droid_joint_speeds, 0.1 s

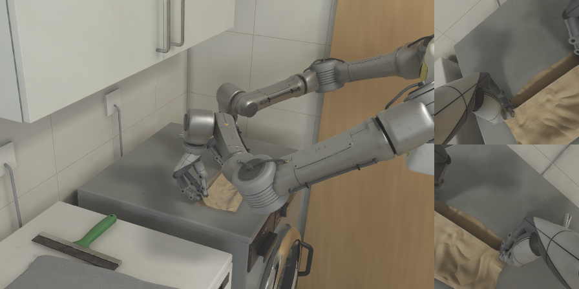R joints 59 34 -68 84 62 -79 60, 662 -120 25, -50 0 -87, 87 1 -50, 0, tips 17 42 135, 25 54 136, 8 54 137, -11 51 132. L joints 52 25 -54 81 50 -90 56, 660 90 25, -50 0 -87, -87 -1 50, 0, tips 17 -40 135, 25 -51 134, 7 -52 136, -11 -51 131. Torso joints 804. Camera 135 1238 787, 35 -83 -43, -91 -40 4

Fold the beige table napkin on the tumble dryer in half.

[-0.05, 0.06, -0.03, 0.18, -0.21, 0.05, 0.14, 1.00, -0.007, -0.017, 0.003, 0.000, 0.000, 0.000, -0.001, 0.019, 0.009, 0.000, 0.020, 0.000, -0.09, 0.07, 0.00, 0.21, -0.16, 0.08, 0.10, 1.00, -0.010, 0.011, 0.010, 0.003, -0.015, 0.010, 0.000, 0.000, 0.000, 0.000, 0.000, 0.000, 0.000]
